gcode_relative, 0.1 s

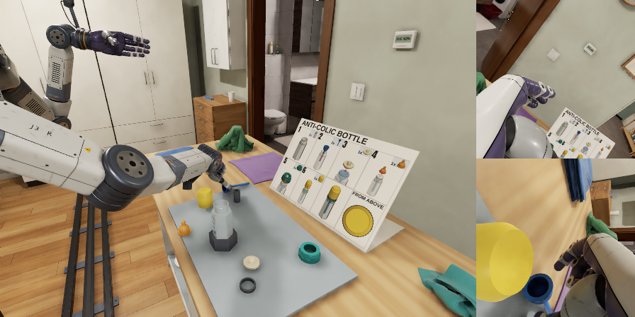R 664 97 56, 60 5 -80, -8 100 0, 38, tips 15 11 125, 15 83 125, 6 44 75, -9 40 66, -22 39 59. L 447 274 544, 53 -82 -22, -84 -54 0, 96, tips 15 12 123, 21 -106 124, 4 -106 125, -13 -107 122, -28 -104 102. Base. Camera 341 -683 525, 41 82 -40, 89 -46 -3

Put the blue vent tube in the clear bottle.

T1 G91 G1 X-0.1 Y0.2 Z-4.3 A0.0 B0.0 C0.0 S31.4
